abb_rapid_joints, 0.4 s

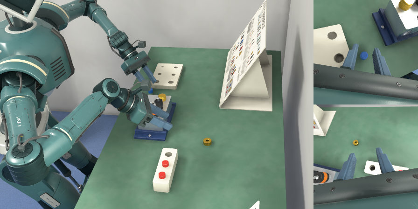R joints 75 77 -73 136 -132 64 60, 466 -263 1031, 76 10 -64, 12 -99 -1, 45. L joints 66 71 -89 132 -134 38 32, 416 155 907, 52 -50 -70, -70 -71 0, 33. Torso joints 386. Base. Camera 460 -1263 1799, -1 82 -58, 100 -4 -8
T_ROB_R: MoveAbsJ [75.0,77.5,-73.0,136.5,-132.0,64.2,60.0], vmax, fine, tool0;
T_ROB_R: g_MoveTo 45.3;
T_ROB_L: MoveAbsJ [66.0,70.5,-88.9,132.4,-133.6,37.8,32.1], vmax, fine, tool0;
T_ROB_L: g_MoveTo 33.2;
Set_torso [386.3];
Set_base [0.0,0.0,0.0];

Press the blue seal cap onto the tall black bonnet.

T_ROB_R: MoveAbsJ [75.0,77.6,-72.8,136.1,-131.9,64.9,60.2], vmax, fine, tool0;
T_ROB_L: MoveAbsJ [65.4,70.1,-89.0,131.9,-134.2,37.5,32.2], vmax, fine, tool0;
